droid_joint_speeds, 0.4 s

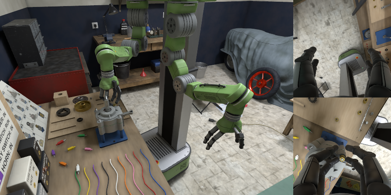R joints -40 -3 85 24 130 134 -25, 437 104 163, 0 0 -100, -97 -26 0, 16, tips 19 -16 147, 18 16 146, -18 16 147, -18 -16 147. L joints 85 -15 49 79 59 -146 122, 114 573 70, 0 0 -100, 85 -53 0, 126, tips 18 74 147, 18 -74 147, -18 -74 147, -18 74 147. Torso joints 716. Base. Camera 693 832 645, -47 -71 -52, -83 55 -1

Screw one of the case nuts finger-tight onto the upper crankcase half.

[0.00, 0.16, -0.03, -0.19, 0.06, -0.09, -1.42, 0.87, 0.000, 0.000, 0.000, 0.000, 0.000, 0.000, 0.000, 0.000, 0.000, 0.000, 0.000, 0.000, 0.00, 0.00, 0.01, -0.01, 0.01, -0.01, 0.01, 0.00, 0.000, 0.000, 0.000, 0.000, 0.000, 0.000, 0.000, 0.000, 0.000, 0.000, 0.000, 0.000, -0.003, 0.000, 0.000, 0.000]
